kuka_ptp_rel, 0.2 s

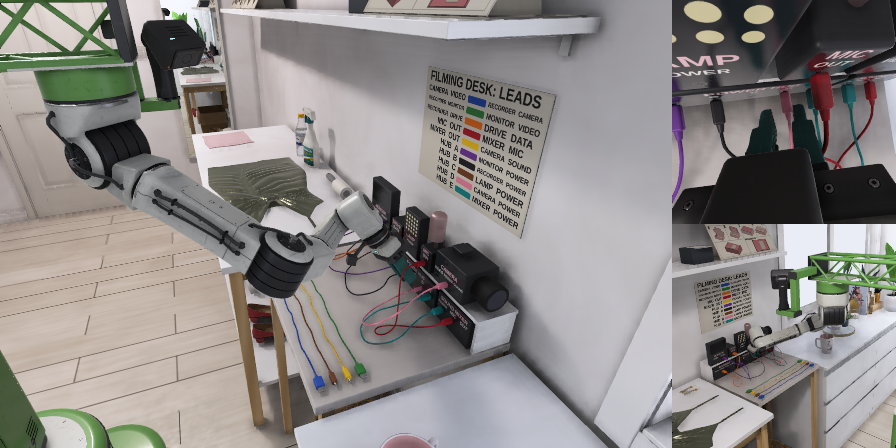R joints 48 66 -108 99 25 -81 58, 936 -70 872, 50 -34 -80, 1 -92 40, 20. Torso joints 461. Base. Camera 473 -799 1492, 30 82 -48, 94 -35 -1

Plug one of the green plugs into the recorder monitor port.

PTP_REL {A1 2.48, A2 0.23, A3 1.38, A4 7.49, A5 2.04, A6 -2.11, A7 -0.95}
GRIP(22.1)
